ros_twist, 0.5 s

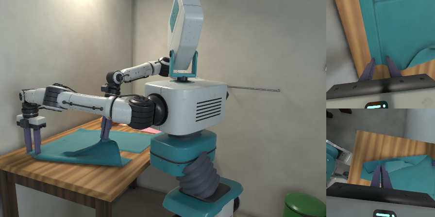R 320 201 922, -12 31 -94, 93 37 1, 5. L 616 392 815, 0 0 -100, -93 -36 0, 42. Base. Camera -545 769 1290, 66 -71 -23, -73 -69 4

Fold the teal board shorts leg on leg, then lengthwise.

right_twist: {linear: {x: 0.000, y: 0.000, z: 0.000}, angular: {x: 0.00, y: 0.00, z: 0.00}}
right_gripper: {position: 0.000}
left_twist: {linear: {x: 0.000, y: 0.000, z: 0.006}, angular: {x: 0.00, y: 0.00, z: 0.00}}
left_gripper: {position: 0.042}
cmd_vel: {linear: {x: 0.000, y: 0.000}, angular: {z: 0.000}}
